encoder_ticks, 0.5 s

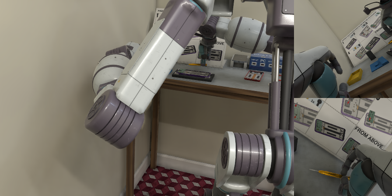R joints 78 9 -76 98 17 -99 83, 670 181 842, 0 0 -100, 99 -15 0, 0, tips 23 47 133, 30 66 135, 9 56 79. L joints -16 23 35 129 60 -20 -26, 471 499 879, 68 7 -73, -73 4 -68, 15, tips 24 -33 133, 26 -83 135, 8 -54 93. Torso joints 467. Base. Camera -870 237 1254, 92 13 -37, 16 -99 3
2939,2145,1189,3164,2246,918,2993,0,23,47,133,30,66,135,9,56,79,1862,2306,2442,3519,2729,1818,1751,15,24,-33,133,26,-83,135,8,-54,93,467,0,0,2048

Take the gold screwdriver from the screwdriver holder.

2928,2146,1183,3153,2234,934,2994,0,29,60,126,30,54,128,9,55,79,1862,2306,2442,3519,2729,1818,1751,15,24,-33,133,26,-84,135,8,-54,93,467,0,0,2048
